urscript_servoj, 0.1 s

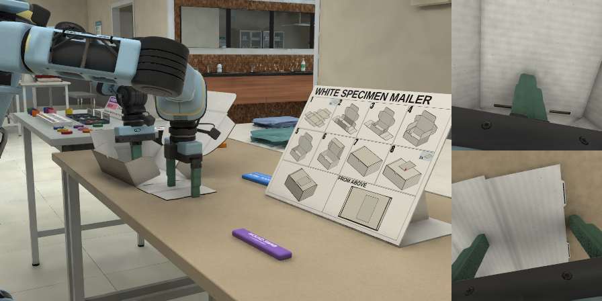R joints 107 47 -103 104 80 -72 58, 476 -236 14, 0 2 -100, 2 -100 -2, 110. L joints 123 17 -125 95 -80 50 -24, 486 62 16, 0 -13 -99, -100 8 -1, 0. Torso joints 422. Base. Camera -137 -1355 331, 54 82 -17, 83 -55 0
servoj([1.8646, 0.8281, -1.7941, 1.8227, 1.4038, -1.2593, 1.0111]) # right
rq_move(1) # right
servoj([2.1541, 0.3038, -2.1885, 1.6520, -1.4001, 0.8684, -0.4124]) # left
rq_move(255) # left
set_torso([0.422])
set_base([0.000, 0.000, 0.0000])

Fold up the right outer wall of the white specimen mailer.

servoj([1.8582, 0.8166, -1.7891, 1.8137, 1.4103, -1.2503, 1.0109]) # right
rq_move(0) # right
servoj([2.1328, 0.3000, -2.1944, 1.6369, -1.4043, 0.8555, -0.4215]) # left
rq_move(254) # left
set_base([0.000, 0.000, 0.0002])
